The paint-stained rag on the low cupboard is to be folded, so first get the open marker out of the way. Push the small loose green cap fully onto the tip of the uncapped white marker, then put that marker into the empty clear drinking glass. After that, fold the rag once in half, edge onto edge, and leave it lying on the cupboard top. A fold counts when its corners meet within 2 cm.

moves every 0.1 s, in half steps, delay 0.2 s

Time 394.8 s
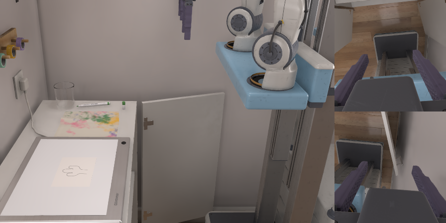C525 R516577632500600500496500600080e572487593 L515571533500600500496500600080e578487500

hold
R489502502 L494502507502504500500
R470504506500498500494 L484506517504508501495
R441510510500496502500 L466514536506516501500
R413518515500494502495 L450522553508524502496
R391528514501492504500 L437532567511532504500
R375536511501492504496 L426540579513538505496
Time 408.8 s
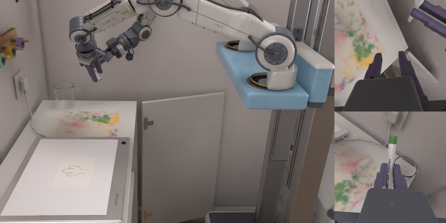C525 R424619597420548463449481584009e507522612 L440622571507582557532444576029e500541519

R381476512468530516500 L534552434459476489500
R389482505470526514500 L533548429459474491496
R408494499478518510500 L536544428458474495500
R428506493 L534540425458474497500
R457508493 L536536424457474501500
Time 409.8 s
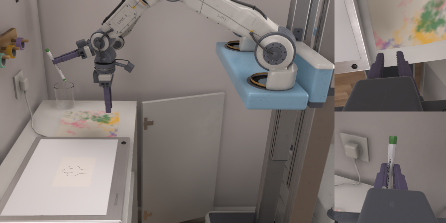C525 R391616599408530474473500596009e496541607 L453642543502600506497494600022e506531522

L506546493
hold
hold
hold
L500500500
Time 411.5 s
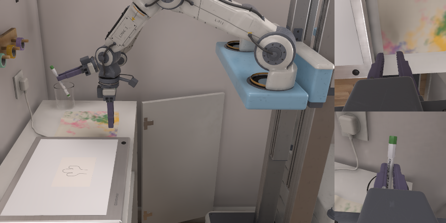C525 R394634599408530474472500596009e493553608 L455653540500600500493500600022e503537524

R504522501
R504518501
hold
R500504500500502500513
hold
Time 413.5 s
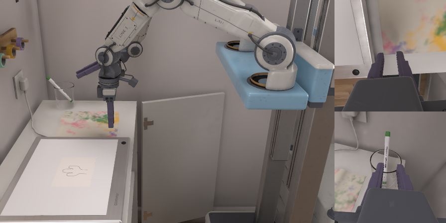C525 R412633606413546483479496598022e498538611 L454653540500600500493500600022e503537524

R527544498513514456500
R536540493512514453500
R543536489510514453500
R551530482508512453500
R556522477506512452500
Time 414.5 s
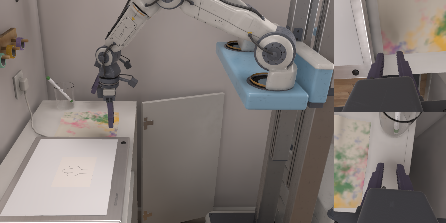C525 R431647600462592504492493599022e500530596 L454653540500600500493500600022e503537524

R584490440496504452500
R582500442495502454500
R573518446494502460500
R551538462496500473500
R529546479497500483500
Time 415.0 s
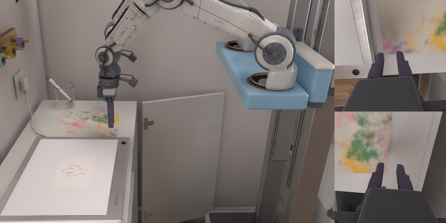C525 R446646589490599502493497600022e501527591 L455653540500600500493500600022e503537524

R512536492
R504520499498500498500
hold
hold
hold
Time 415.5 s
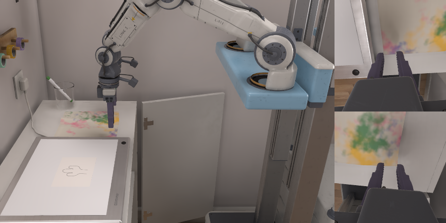C525 R451653585500600500493500600022e498533588 L455653540500600500493500600022e503537524

R502512500 L502512500
R504524501 L506524501
R508538500 L508536500
R510542502 L510542500
R508540502 L508540500
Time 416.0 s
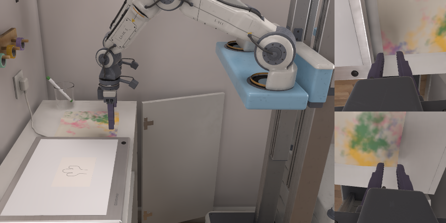C525 R452655586500600500493500600022e498534589 L455655540500600500493500600022e503538524

R506536501 L506538499
R504532501 L502530500
R502526500 L502526500
R500518500 L502518500
hold
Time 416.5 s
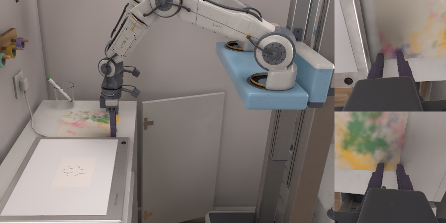C525 R453663586500600500493500600022e496539589 L456663540500600500493500600022e501543525

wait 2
R500506498
R501506496500500500492 L500508502500498500493
R501506494 L501508504
R501508494500500500491 L501508506500500500494
R501508494500500500495 L501508506
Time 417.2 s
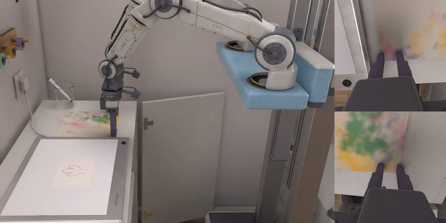C525 R453664586500600500493500600017e495540588 L456664540500600500493500600015e501544525

R502506492500500500495 L503508507498500500495
L503508507
R504508493 L503508507
L503508505500500498500
hold
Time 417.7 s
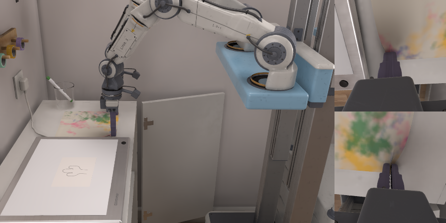C525 R453664584499600500493500600002e495540588 L456664541499600500493500600000e501544526

hold
R502506498 L502506500
R502502498 L502502500
R502496498 L502496500
R502482500 L502484500
R502470502 L502470498
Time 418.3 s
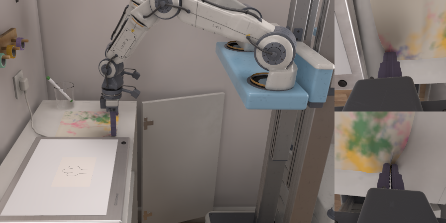C525 R453664584499600500493500600002e495540587 L456664542500600500493500600000e501544526

R500460502 L500460498
R502462502 L500462498
R500474502 L500474498
R500486502
hold
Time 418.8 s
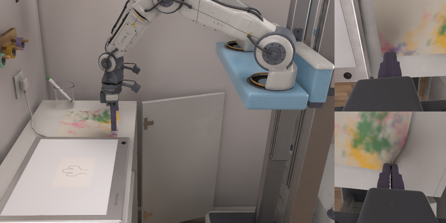C525 R453657584500600500493500600002e498535588 L456657542500600500493500600000e503539526

hold
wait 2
L502504500500498500522
L502506502500496500500
hold
L502504500500496500500
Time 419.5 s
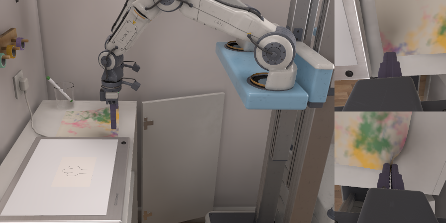C525 R453657584500600500493500600002e498534588 L456657542500600500493500600000e503539526

L500502500
hold
hold
hold
hold
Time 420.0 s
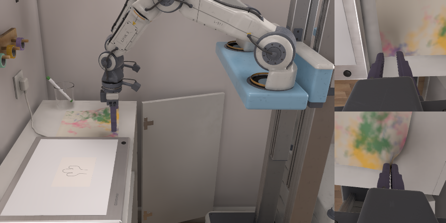C525 R453657584500600500493500600002e498534588 L456658542500600500490500600022e503539526

hold
L504508501
L506518501
L506526501
L504530501
L502528500
L502528498
hold
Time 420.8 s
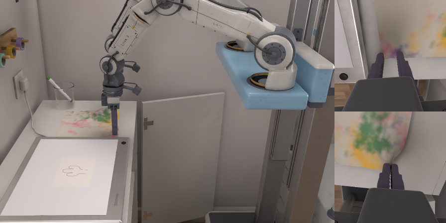C525 R453657584500600500493500600002e498535588 L457662542500600500490500600022e502542526

L500510500
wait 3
L502508500
L502508502500500500493
L501508504
L501508506500500500490
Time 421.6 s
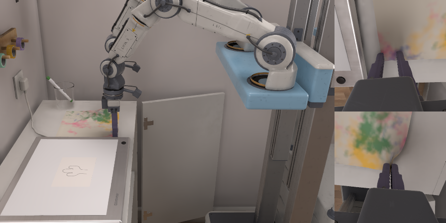C525 R453657584500600500493500600002e498535588 L457664542500600500490500600022e501544527

L501508506
R500500500 L503508507500500500495
L503508507500500500495
L503508507
hold
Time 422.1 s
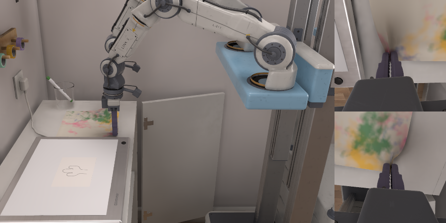C525 R453657584500600500493500600002e498535588 L457664543500600500490500600002e502544527

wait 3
L502504498
L502496498
L502484498
L502470498
L500460498
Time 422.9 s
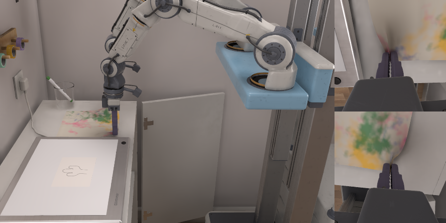C525 R453657584500600500493500600002e498535588 L457664544500600500490500600002e502544528

L500462498
L500474498
hold
hold
hold
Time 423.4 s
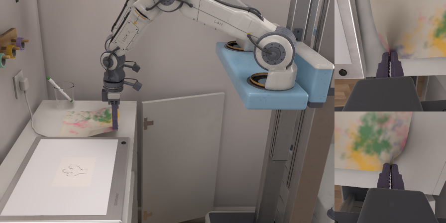C525 R453657584500600500493500600002e498534588 L457657544500600500490500600002e503539527

hold
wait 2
R504482503 L504480503
R507460504500498500500 L507458504
R513426507 L515426507
R519402508500496498500 L518404510
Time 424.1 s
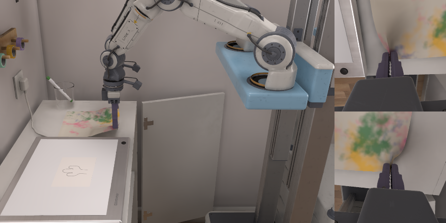C525 R453656584500600500493500600002e498534588 L457657544500600500490500600002e504538527

R522380511 L522382511
R526368512 L524368511
R526362512500498500500 L524362511
R523364509 L523364509
R507380506 L507378506
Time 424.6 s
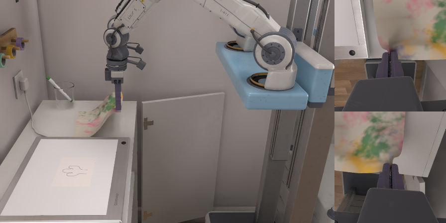C525 R457637586500600500491500600002e507519589 L461637545499600500490500600002e512523526

R487408503 L487406503
R453470498 L455470499
R427534495 L428534493
R412582492 L412582490
R406602491 L406602491
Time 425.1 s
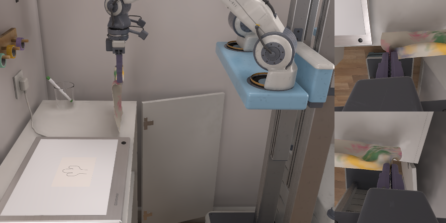C525 R457614587499600500490500600002e517508590 L461614547499600500490500600002e520513523

R406606491 L408608491
R416610491 L416610491
R456608495 L454608494
R500600498 L500600500
R532580503 L534580503
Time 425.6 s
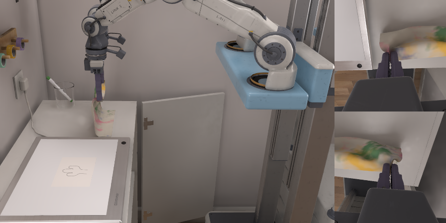C525 R439633585501600500491500600002e500530589 L443633545501600500490500600002e504536525

R542558503 L544558505
R532534503 L532532503
R518514502
hold
hold
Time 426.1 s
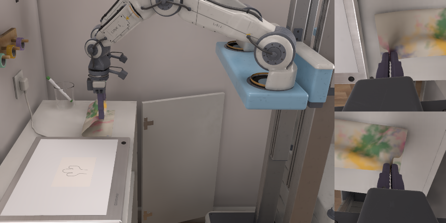C525 R442650586500600500490500600002e497536589 L446649545500600500490500600002e502542526

hold
R508512502 L506512501500502500500
R516526501500502500500 L512526502
R528542504500504500500 L522544503500504500500
R532552503 L526552503500504500500
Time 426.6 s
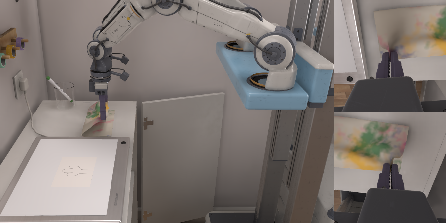C525 R443651586500600500491500600002e497537589 L447651545500600500491500600002e502542526

R530550502500504500500 L522550503500504500500
R522544501 L516544503500504500500
R514538501 L512538502
R508534500 L508532502
R504522499 L504522501
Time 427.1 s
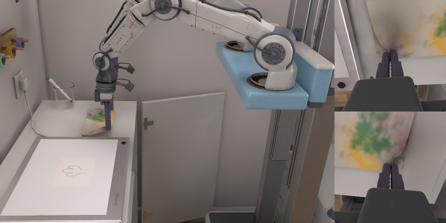C525 R449661586500600500493500600002e495540589 L451661546500600500493500600002e501546528

hold
hold
R502502500
hold
hold
hold
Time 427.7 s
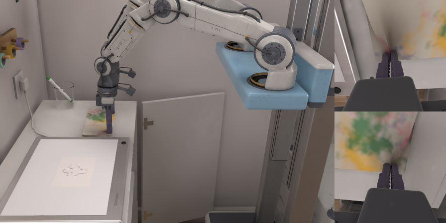C525 R449664586500600500493500600002e495542589 L452664546500600500494500600002e501548528

R500500502500500500510 L500500498500500500506
R499500506500500500512 L501500494500500500511
R500500510 L502502492
R499502512500500500506 L500502490500500500507
R499502512 L501500488
R500500510500500500503 L501500488
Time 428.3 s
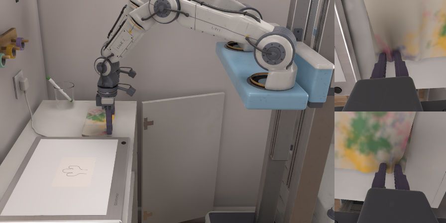C525 R449664587500600500493500600014e495542589 L452663545500600500494500600013e501548528

R500500510 L502500490
R498496508 L501496494
R499482504 L501482496
R502464502500500500505 L502464498500500500508
R510438502 L509438498
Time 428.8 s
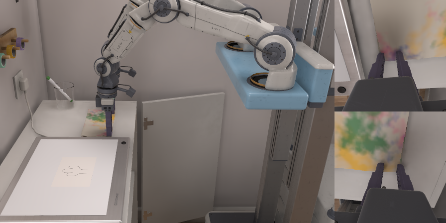C525 R449663589500600500493500600023e495542591 L452663543500600500494500600020e500547527

R519418506500500500514 L521420496500500500514
R541406511 L542408494
R560404517500500498512 L563404493500500500512
R571410521 L573408491
R569418521500500498506 L571416490498500498506
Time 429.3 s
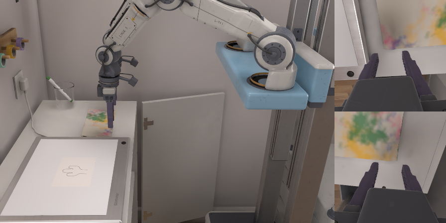C525 R452651590499600500493500600042e499531591 L455651543500600500494500600042e504536526

R557432518 L559432490
R544448513 L544448493
R527470508 L527470496
R514486503 L515486499500500500500
hold
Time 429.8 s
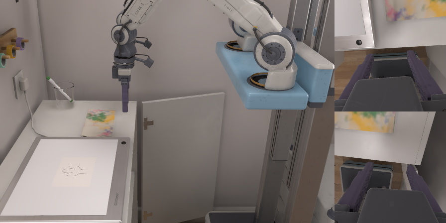C525 R465635594500600500493500600060e511514594 L468635541500600500494500600060e515518523

hold
hold
hold
hold
hold
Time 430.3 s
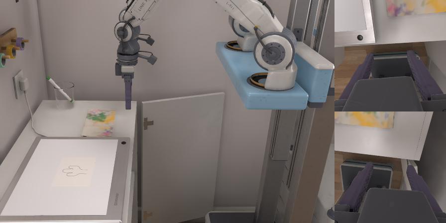C525 R466633594500600500493500600060e513513594 L470633541500600500494500600060e517516523

hold
hold
hold
hold
hold
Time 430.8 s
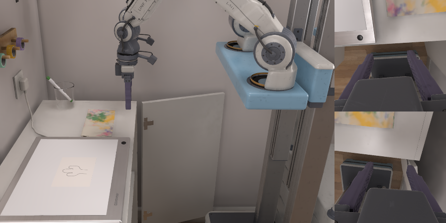C525 R466633594500600500493500600060e512513594 L470633541500600500494500600060e517516523

done
